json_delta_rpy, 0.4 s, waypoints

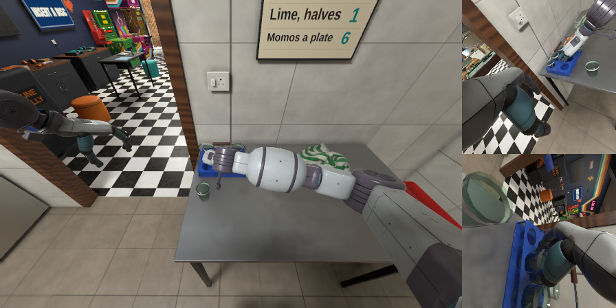R 704 54 937, 52 -32 -79, 53 85 0, 50, tips 22 21 153, 30 90 154, 5 93 154. L 580 432 1115, 0 0 -100, -82 57 0, 80, tips 22 -8 153, 30 -108 155, 5 -108 154. Base. Head 0 43. Camera 168 0 1501, 73 0 -68, 0 -100 0

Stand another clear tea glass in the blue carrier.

{"right": {"position": {"x": -0.1, "y": 0.0, "z": -7.1}, "rotation": {"roll": 0.0, "pitch": -0.1, "yaw": 0.1}, "grip": 0.47, "thumb": {"thumb_x": -0.2, "thumb_y": -3.7, "thumb_z": 0.2}, "index": {"index_x": -0.1, "index_y": 3.5, "index_z": 0.3}, "middle": {"middle_x": -0.2, "middle_y": 3.5, "middle_z": 0.5}}, "left": {"position": {"x": -0.2, "y": 0.0, "z": 0.2}, "thumb": {"thumb_x": 0.1, "thumb_y": 0.3, "thumb_z": 0.0}, "index": {"index_x": 0.0, "index_y": -0.2, "index_z": 0.0}, "middle": {"middle_x": 0.0, "middle_y": -0.2, "middle_z": 0.0}}, "base": {"forward": 0.1, "left": 0.1, "turn_left": 0.0}}
